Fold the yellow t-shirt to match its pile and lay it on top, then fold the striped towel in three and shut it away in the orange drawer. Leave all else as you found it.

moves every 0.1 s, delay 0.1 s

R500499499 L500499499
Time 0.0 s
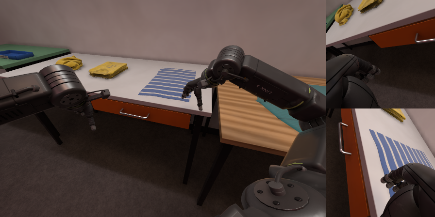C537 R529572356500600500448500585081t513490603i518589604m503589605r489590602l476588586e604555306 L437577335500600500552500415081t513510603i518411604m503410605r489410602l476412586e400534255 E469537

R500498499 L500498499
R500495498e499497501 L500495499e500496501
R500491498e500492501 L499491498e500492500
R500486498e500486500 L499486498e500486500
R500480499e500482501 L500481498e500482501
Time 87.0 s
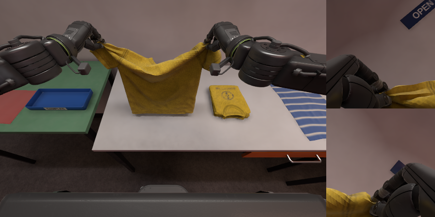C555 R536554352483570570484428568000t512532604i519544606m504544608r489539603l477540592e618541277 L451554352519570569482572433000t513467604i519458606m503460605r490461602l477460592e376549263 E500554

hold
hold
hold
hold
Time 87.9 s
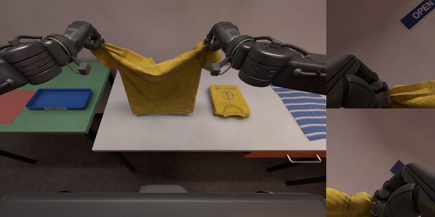C555 R536554352483570570484428568000t512532604i519544606m504544608r489539603l477540592e618541277 L451554352519570569482572433000t513467604i519458606m503460605r490461602l477460592e376549263 E500554

hold
hold
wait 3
R501498499501501500500 L497499499501498500500
R503497499502503500500 L493498499502497499500
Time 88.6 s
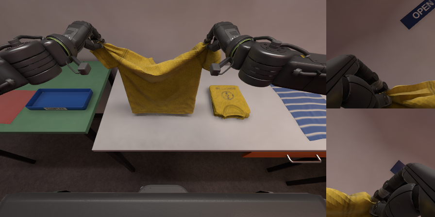C555 R536554352483570570484428568000t512532604i519544606m504544608r489539603l477540592e618541277 L450554353518570569482572433000t513467604i519458606m503460605r490461602l477460592e376549263 E500554

R503496498502504500500 L491498499502496499500
R503496498502504501500 L490497499502496499500
R503496498502504501500 L490497499502496500500
R504496498502504500500e497495502 L490498499502496500500
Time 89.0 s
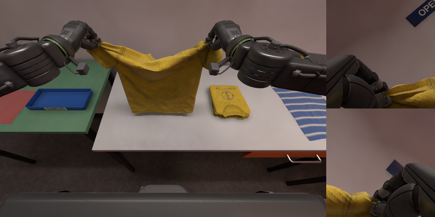C555 R537553352486568572488427567000t512532604i519544606m504544608r489539603l477540592e618541277 L447554353516568572486574434000t513467604i519458606m503460605r490461602l477460592e376549261 E500554

R504496498502504500500 L490498499502496500500
R504496498502504500500 L491498499502496500500
L494498498
R501498499501502500500
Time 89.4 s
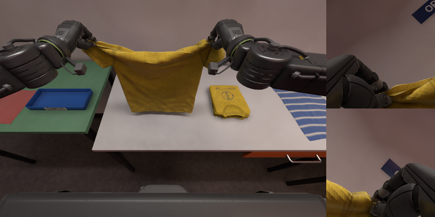C555 R539552352489566574491425566000t512532604i519544606m503544608r489539603l477540592e618539278 L443553353512566574489575435000t513467604i519458606m503460605r490461602l477460592e375550259 E500554

hold
L500499499
hold
hold
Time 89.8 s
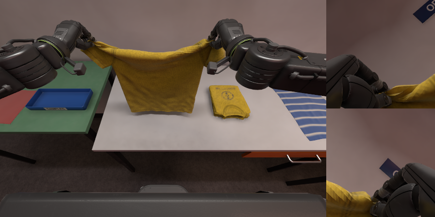C555 R539552352490566574491425565000t512532604i519544606m503544608r489539603l477540592e617539278 L443553353512566574489575435000t513467604i519458606m503460605r490461602l477460592e375550259 E500554

hold
hold
R500500498
hold
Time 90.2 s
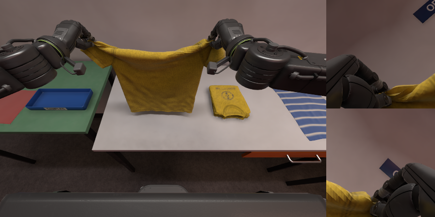C555 R539552352490566574491425565000t512532604i519544606m503544608r489539603l477540592e617539278 L443553353512566574489575435000t513467604i519458606m503460605r490461602l477460592e375550259 E500554

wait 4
R495506500 L496506500
R491513502 L491513502
R488518504 L488518505
R488519506 L488519506
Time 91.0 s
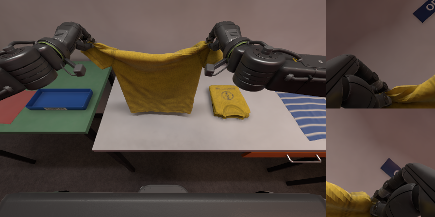C555 R537555353490566574491425565000t512532604i519544606m503544608r489539603l477540592e615541281 L441556354512566574489575435000t513467604i519458606m503460605r490461602l477460592e374551257 E500554

R490519507 L491518507
R494518508 L495517507
R497517509 L498516508
R499516510499500500500 L500515510499500500500e503501511
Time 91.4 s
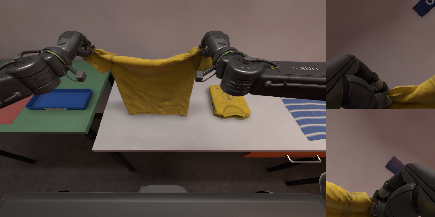C555 R533561356490566574491425565000t512532604i519544606m503544608r489539603l477540592e613544285 L438562356512566574489575435000t513467604i519458606m503460605r490461602l477460592e375553257 E500554

R500516512 L501515513
R500515515498500500500 L501514515499499500500
R501514517e494503507 L501515516498499500500
R501513518499500500500e494501507 L500514518
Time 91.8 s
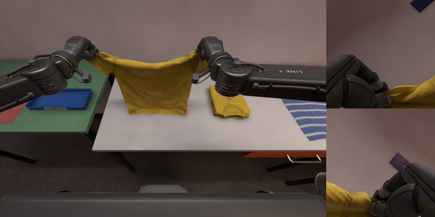C555 R533567361490567573491426567000t512532604i519544606m503544608r489539603l477540592e611546288 L438568362512567573489574434000t513467604i519458606m503460605r490461602l477460592e376553262 E500554

R501514519499500500500 L501514518498500501500
R501514519498500500500 L501514519
R501514519 L501513519
R501514519498500500500 L501513519499500500500
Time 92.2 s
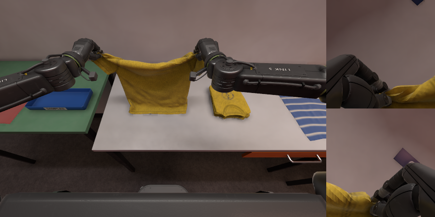C555 R533572368490569572491427568000t512532604i519544606m503544608r489539603l477540592e608547290 L438573368512569572489573432000t513467604i519458606m503460605r490461602l477460592e378555267 E500554

R501514519 L501514518498500500500
R500514518498500500500 L502515518498500500500
R501514518498500500500 L501515518498500501500
R501514517498500500500 L501514518498500501500e510502517
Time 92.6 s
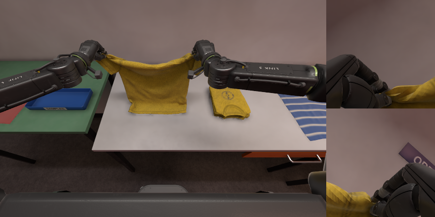C555 R533578375490570570491429570000t512532604i519544606m504544608r489539603l477540592e606549293 L439579376512570570489571431000t513467604i519458606m503460605r490461602l477460592e381557272 E500554

R501514518498500499500 L501514518498500501500e510502516
R501514518498500499500 L501514518498500500500e511502517
R501515518 L501515518498500500500
R501516518498500500500 L501515519498500500500
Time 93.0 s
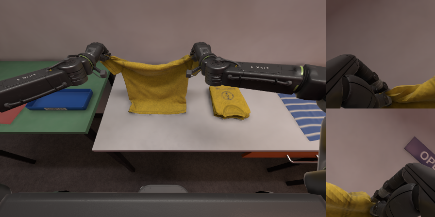C555 R533584382491573568490431572000t512532604i519544606m504544608r489539603l477540592e602552296 L439585382512572568488569429000t513467604i519458606m503460605r490461602l477460592e384558278 E500554

R501515518498500500500e489503509 L501514519498500501500
R501515519498500500500 L500514519498499501500
R501515519498500500500 L501514519498500501500
R501514519498500500500 L501515519498500500500
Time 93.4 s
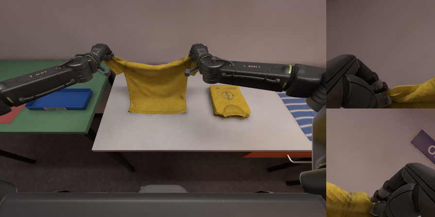C555 R533589389490574566490433574000t512532604i519543606m504544608r489539603l477540592e598553299 L439590390511574566488567427000t513467604i519458606m503460605r490461602l477460592e388560283 E500554

R501515519498500500500 L501515519498500500500
R501514518498500500500 L501515518498499500500
R501509512 L501509512
hold
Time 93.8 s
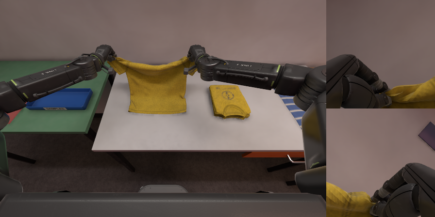C555 R533595396490576564490435575000t512532604i519543606m504544608r489539603l477540592e594556301 L439596397511576564488565425000t513467604i519458606m503460605r490461602l477460592e393562288 E500554

L500500499500500501500
hold
L500499498
hold
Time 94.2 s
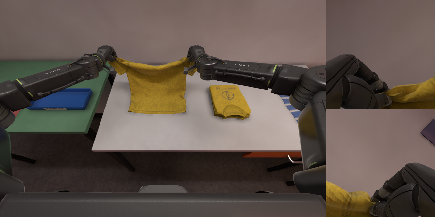C555 R533595397490576564490435576000t512532604i519543606m504544608r489539603l477540592e594556301 L439596397510576564488565425000t513467604i519458606m503460605r490461602l477460592e393562288 E500554

hold
R500499498 L501499498 B501500500
R501499496 L501498496 B503501500
R502499494 L502499494 B504501500
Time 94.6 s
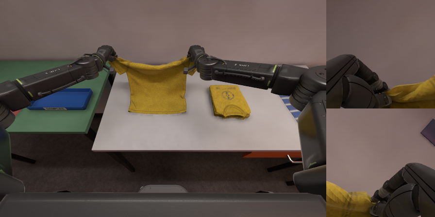C555 R533595397490576564490435576000t512532604i519543606m504544608r489539603l477540592e594556302 L439596397510576564488565425000t513467604i519458606m503460605r490461602l477460592e393562288 E500554

R502500492 L502499492 B506501500
R502499490 L502500490 B508502500
R503499488 L503499488 B510503500
R503500487 L503500487 B511503500
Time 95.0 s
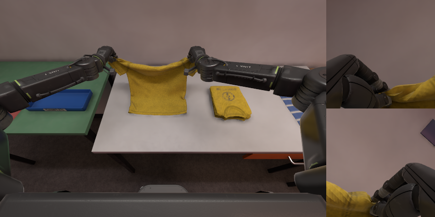C555 R534595394490576564490435575000t512532604i519543606m504544608r489539603l477540592e596556301 L439596395510576564488565425000t513467604i519458606m503460605r490461602l477460592e391563287 E500554

R503500485e506496496 L503499485 B512503500
R504499483e506496496 L504499484 B513503500
R505498482e508498494 L504499482 B514503500
R505500481e509501493 L505499481 B515503500
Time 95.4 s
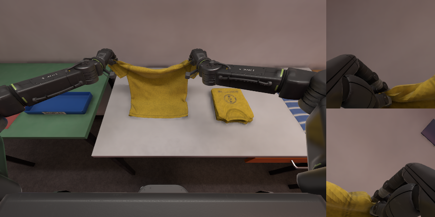C555 R535596389491576564490435575000t512532604i519543606m504544608r489539603l477540592e600556298 L441597390510576564488565425000t513467604i519458606m503460605r490461602l477460592e389563284 E500554

R505500481 L505499481 B515504500
R505500481 L505500481 B516504500
R504499480 L504500480 B516504500
R504499480 L504499479 B516504500
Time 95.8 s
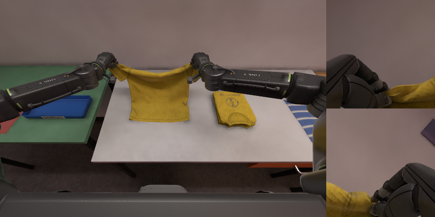C555 R537596383490576564490435575000t512532604i519543606m504544608r489539603l477540592e604556295 L442597383510576564488565425000t513467604i519458606m503460605r490461602l477460592e387563281 E500554

R505499480 L505499479 B516504500
R505499480 L505499480e495497494 B516503500
R505500481 L505500481 B515503500
R505500481e507498493 L505499482 B514504500
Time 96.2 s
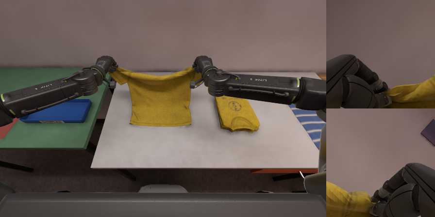C555 R539596376490576564490435575000t512532604i519543606m504544608r489539603l477540592e608556292 L444597377510576564488565425000t513467604i519458606m503460605r490461602l477460592e384563278 E500554

R505499482 L505499482 B514504500
R503499483 L503499483 B513503500
R503499486 L503499486 B511502501
R503500487 L504499487 B510502500
